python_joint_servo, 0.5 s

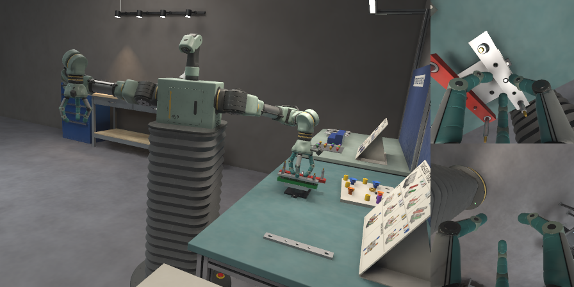R joints 126 88 -99 129 -127 142 -102, 283 -421 270, 0 0 -100, 1 -100 0, 63, tips 0 -39 147, 34 20 147, -34 20 147. L joints 104 142 -100 132 -132 110 -58, 73 530 101, 11 -3 -99, 97 -23 11, 37, tips 0 22 148, 26 -13 146, -26 -13 146. Torso joints 407. Base. Camera 1447 453 513, -95 -21 -23, -23 97 7
right.servo_j([2.196, 1.534, -1.723, 2.250, -2.210, 2.478, -1.775])
right.gripper.move(0.063)
right.move_thumb(0.000, -0.039, 0.147)
right.move_index(0.034, 0.020, 0.147)
right.move_middle(-0.034, 0.020, 0.147)
left.servo_j([1.815, 2.485, -1.749, 2.312, -2.303, 1.917, -1.013])
left.gripper.move(0.037)
left.move_thumb(0.000, 0.022, 0.148)
left.move_index(0.026, -0.013, 0.146)
left.move_middle(-0.026, -0.013, 0.146)
torso.move(0.407)
base.move(0.000, 0.000, 0.000)

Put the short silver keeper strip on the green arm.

right.servo_j([2.197, 1.533, -1.722, 2.249, -2.210, 2.480, -1.777])
right.gripper.move(0.062)
right.move_thumb(0.000, -0.040, 0.147)
right.move_middle(-0.034, 0.019, 0.147)
left.servo_j([1.839, 2.494, -1.787, 2.309, -2.330, 1.909, -1.017])
left.gripper.move(0.022)
left.move_thumb(0.000, 0.010, 0.143)
left.move_index(0.023, -0.005, 0.144)
left.move_middle(-0.023, -0.004, 0.144)
